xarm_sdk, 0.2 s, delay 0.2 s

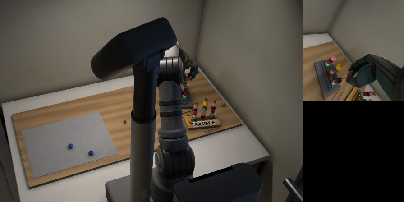R 509 -274 158, 1 0 -100, 12 -99 0, 12, tips 13 27 104, 20 51 105, 5 52 105. Base. Camera -589 386 1160, 68 -31 -67, -38 -92 5
arm.set_servo_cartesian([508.6, -274.3, 158.0, 179.9, -0.3, 6.9])
arm.set_gripper_position(123)
arm.move_thumb(12.8, 27.1, 104.0)
arm.move_index(20.0, 50.9, 104.9)
arm.move_middle(5.3, 51.9, 104.8)
base.move(0.0, 0.0, 0.0)

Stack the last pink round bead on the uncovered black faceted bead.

arm.set_servo_cartesian([508.8, -269.1, 142.9, 182.4, 0.1, 6.9])
arm.set_gripper_position(0)
arm.move_thumb(13.7, 36.8, 101.5)
arm.move_index(19.0, 45.8, 103.3)
arm.move_middle(5.2, 48.0, 103.2)
base.move(-0.2, 0.0, 0.0)
